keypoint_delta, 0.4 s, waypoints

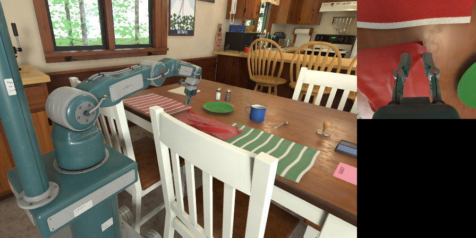R 65 410 1209, -14 98 15, 72 0 69, 19. Base. Camera 1232, 1 39 92, 100 -3 0

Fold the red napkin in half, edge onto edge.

R505526480488494525495494518 B500500500
